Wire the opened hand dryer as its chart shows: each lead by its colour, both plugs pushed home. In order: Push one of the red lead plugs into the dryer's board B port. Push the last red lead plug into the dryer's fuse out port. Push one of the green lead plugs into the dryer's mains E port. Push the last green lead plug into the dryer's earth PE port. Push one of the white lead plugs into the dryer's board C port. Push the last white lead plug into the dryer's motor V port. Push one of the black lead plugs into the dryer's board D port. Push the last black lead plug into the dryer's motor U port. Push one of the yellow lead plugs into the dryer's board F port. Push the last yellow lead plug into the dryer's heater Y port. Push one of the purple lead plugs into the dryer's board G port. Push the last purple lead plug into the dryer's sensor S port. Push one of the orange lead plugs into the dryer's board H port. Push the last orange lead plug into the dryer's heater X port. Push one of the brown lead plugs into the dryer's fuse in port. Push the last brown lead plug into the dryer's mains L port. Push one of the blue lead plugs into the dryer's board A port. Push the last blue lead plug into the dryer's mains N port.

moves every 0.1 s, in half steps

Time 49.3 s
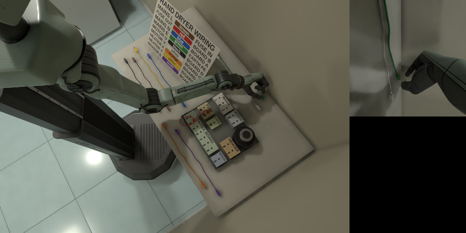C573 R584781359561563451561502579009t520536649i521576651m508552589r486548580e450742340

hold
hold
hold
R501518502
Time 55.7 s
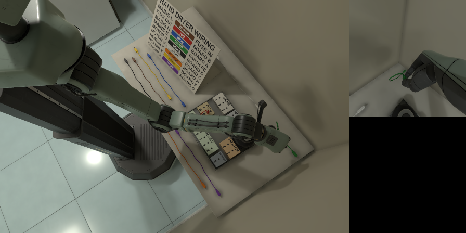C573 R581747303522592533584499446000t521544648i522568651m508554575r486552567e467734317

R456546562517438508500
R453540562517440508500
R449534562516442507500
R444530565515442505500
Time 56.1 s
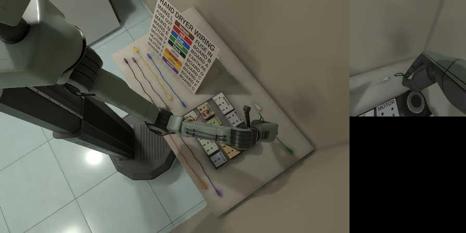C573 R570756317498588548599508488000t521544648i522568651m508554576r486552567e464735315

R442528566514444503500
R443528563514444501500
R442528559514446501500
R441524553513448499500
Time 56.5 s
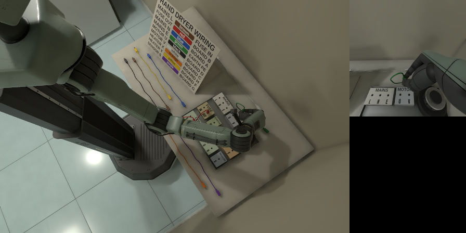C573 R556762331477583551595508530000t521544648i522568651m508554576r486552567e463736316

R444520546514452496500
R449516539514458496500
R459524530511468498500
R472532519506478499500
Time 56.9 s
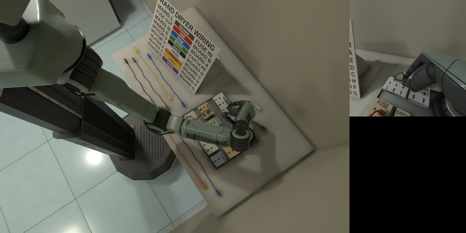C573 R544766339464579549581501558000t521544648i522568651m508554576r486552567e462737317

R486536508504488500500t504530488i506469486
R497532502t504527490i506472488
R502518499500500500500t503522492i504477491m500500499r500500499
Rt503520492i504478491
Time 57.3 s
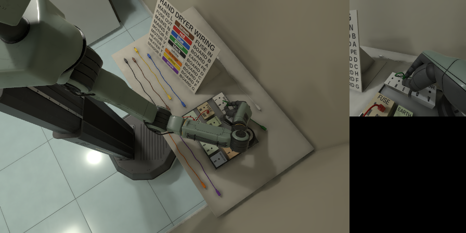C573 R543773340461579548578500563000t521544648i521568651m508554576r486552567e462737317

R500500500t502515495i503483494
hold
Rr500500501
R501502497505500497500m500500501
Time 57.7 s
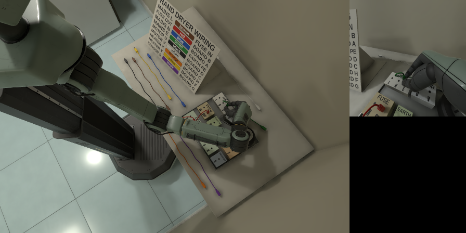C573 R543773340462579548578500562000t521543649i522568651m508554575r486552566e462737317

R502506496509500495500
R501508497
R500510500503500501500
R501510502
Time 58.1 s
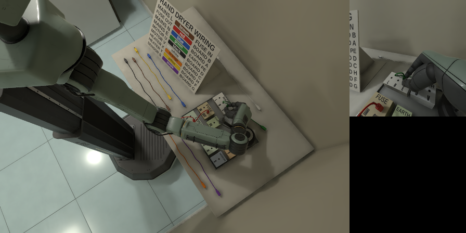C573 R543775340463577552578496562000t521543649i522568651m508554576r486552567e462737316

R501510502
R500510500
R500510500t502518494i503481493
R499512503t502521492i504478491
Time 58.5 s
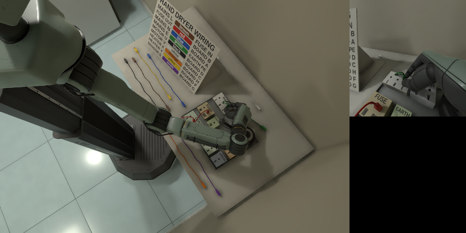C573 R543776340463577552578495562000t521543649i522568651m508554576r486552567e462737316

R499514503t503524491i505475490
R497516502t502527489i505472488
R496518500t502530487i506469485
R497522502t503533485i507466483
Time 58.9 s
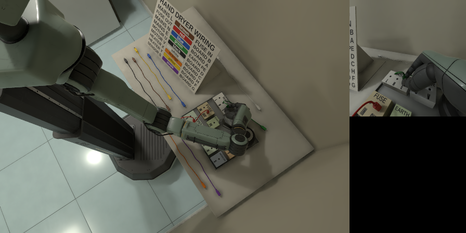C573 R543777340463577552578495562000t522544648i522568651m508554576r486552567e462737316

R497520502
R500500500t502532486
R498500501i507465483
hold
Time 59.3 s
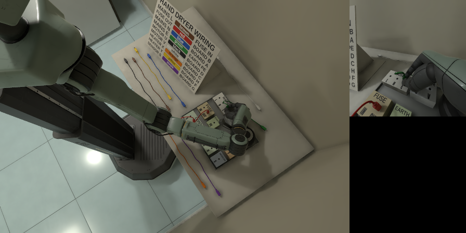C573 R543778340463577552578495562000t521544648i522568651m508554576r486552567e462737316

hold
hold
hold
Rt502525490i505473488
R498502501t501509497i502491497
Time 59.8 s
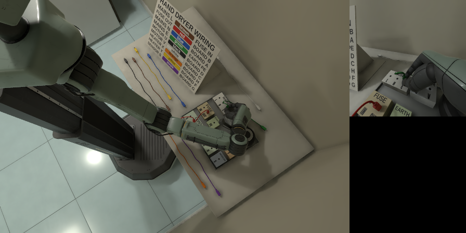C573 R543777340463577552578495562000t521544648i522568651m508554576r486552567e462737316

Rt500499500i500501500
hold
Rt500499500i499500500
Rt500499500i500500499
R498502501t500497500i500502500
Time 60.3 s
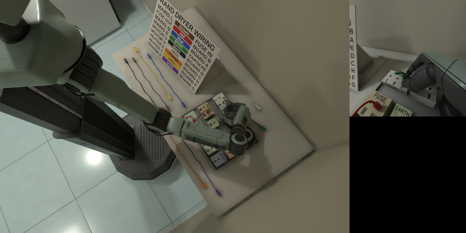C573 R543778340463577552578496562002t521542648i521571651m508554576r486552567e462737316

Rt499493500i499507499m500498503r500498503
R500500500i499507499m500499504r500497507
Rt499497500i499504499m500499509r500497508
R502496499m500501506r500498508
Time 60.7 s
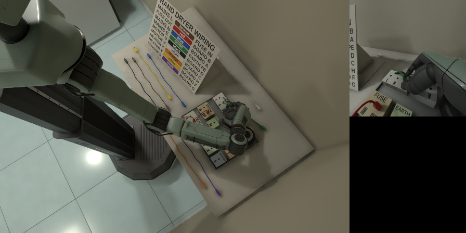C573 R543778340463577552578496562010t520536648i521577650m508553580r486549573e462737316

R505480492i500499500m500500504r500499505
R510464487498500497500m499500503r500500504
R514462484489502490500m499500503
R510466487480502482500
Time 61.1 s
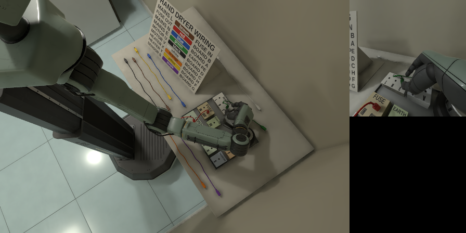C573 R545773338465579550578495562010t520536648i521577650m508553585r486548579e462736316

R508472490469504469500m500500503
R507476493463506462500
R506476491458506458500
R510472487456506454500m500500501
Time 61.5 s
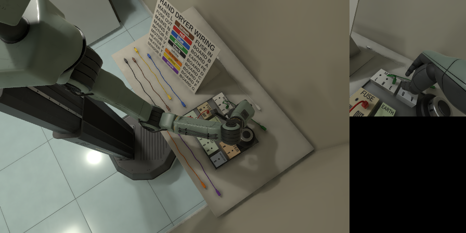C573 R548767334492596525579491561009t520536648i521577650m508553589r486549580e453741321

R526472484456504452500
R544476484456502454500
R562484486455500457500
R574492487455498462500
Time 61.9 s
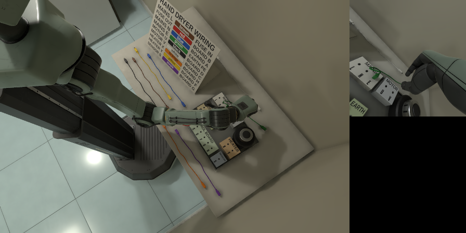C573 R558761329526596492576485563009t520536648i521577650m508553589r486549580e446744326

R584500488454496467500
R590510489456496471500
R589522485460496477500
R587532477463496483500
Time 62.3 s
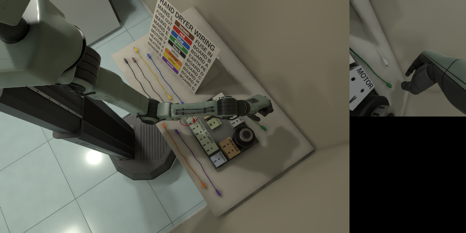C573 R578762325545581463572492569009t520536648i521577650m508553589r486549580e452742329

R580530470471498487500
R570524469479498492500
R552522473487498494500
R532526480493500497500
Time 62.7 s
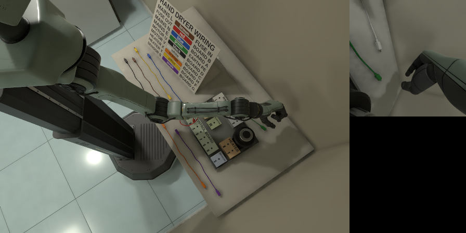C573 R593767318551571451570499571009t520536648i521577650m508553589r486549580e461738328

R517522490496500498500
R507510496
hold
hold
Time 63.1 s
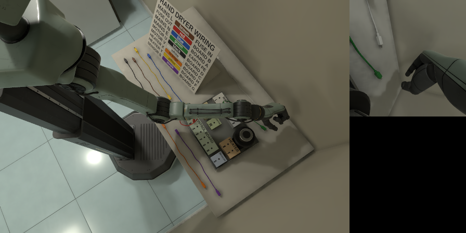C573 R595770317551569449570500571009t520536648i521577650m508553589r486549580e463738328

hold
hold
R493514504499500503500
R482524509499502503500
R465522508497508499500
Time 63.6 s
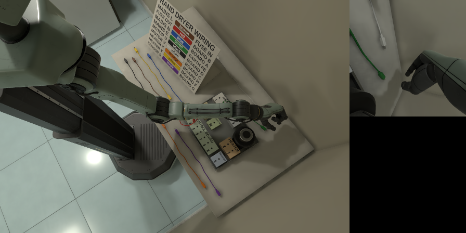C573 R593773317550570449571501571009t520536648i521577650m508553589r486549580e461738328

R452514506497510495500
R456530508501508497500
R471548511503506501500
R485554507
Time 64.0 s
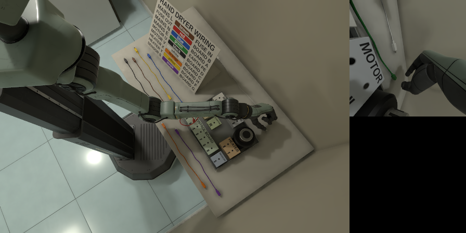C573 R585780319548569446575500566009t520536648i521577650m508553589r486549580e452742330

R494548501501500502500
R498536501
R498522501t500501500
R498510501t500504500i501496500
